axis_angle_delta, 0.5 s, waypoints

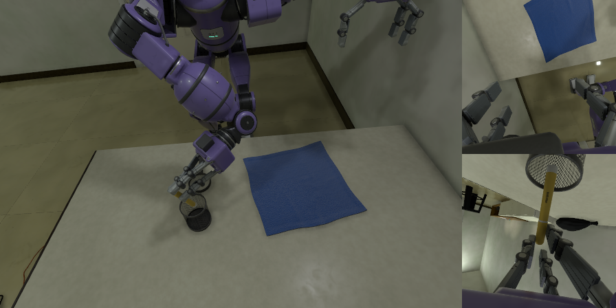R 785 -82 204, 62 -72 -31, 76 65 0, 15. L 512 442 410, 0 0 -100, 0 -100 0, 128. Camera 1144 109 702, -68 -8 -73, 1 99 -11

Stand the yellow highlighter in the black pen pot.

right position: -1.6 0.4 -6.6; rotation: 0.63 0.06 0.78 0.2; gripper: 0.0
left position: 0.0 0.0 0.0
